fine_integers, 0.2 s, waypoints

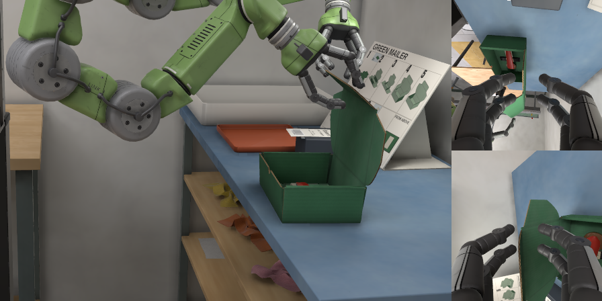R 598 -103 263, 76 -14 -63, -63 1 -77, 35, tips 18 -26 147, 18 25 147, -18 25 147, -18 -25 147. L 673 207 256, -7 -59 -80, 100 -1 -8, 34, tips 19 26 147, 18 -25 146, -18 -25 146, -18 25 147. Base. Camera 162 -1470 531, 15 95 -27, 99 -14 5
59803,-10260,26280,-16624,17971,-9375,3457,1841,-2558,14652,1842,2498,14674,-1842,2518,14679,-1842,-2522,14663,67271,20679,25584,18714,19050,-6985,3445,1851,2550,14657,1842,-2495,14645,-1842,-2490,14647,-1842,2506,14685,0,0,0

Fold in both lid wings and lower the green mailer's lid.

59766,-14410,26393,-17424,18724,-7865,3513,1841,-2564,14651,1842,2527,14681,-1842,2545,14686,-1842,-2510,14678,67272,20684,25568,18710,19053,-6998,3463,1851,2569,14660,1842,-2597,14682,-1842,-2525,14655,-1842,2541,14693,17,1,-1
